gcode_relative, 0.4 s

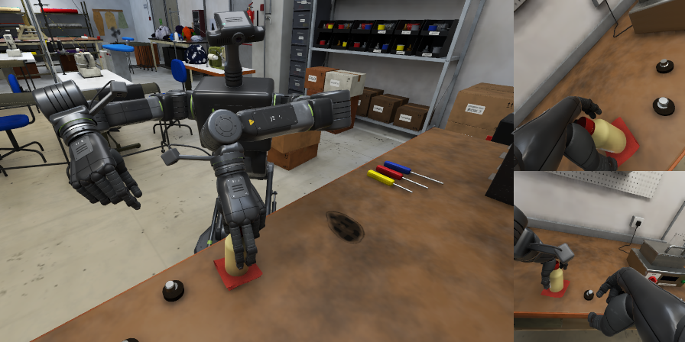R 651 -88 163, -10 43 -89, 90 42 10, 17, tips 15 24 125, 15 70 126, 6 44 74, -10 40 66, -22 40 59. L 662 104 74, 1 0 -100, -87 -50 -1, 80, tips 15 1 124, 23 -94 125, 6 -94 126, -10 -41 65, -21 -39 59. Camera 1030 183 451, -87 -9 -49, -10 99 1

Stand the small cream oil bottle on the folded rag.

T2 G91 G1 X-0.3 Y-0.2 Z19.5
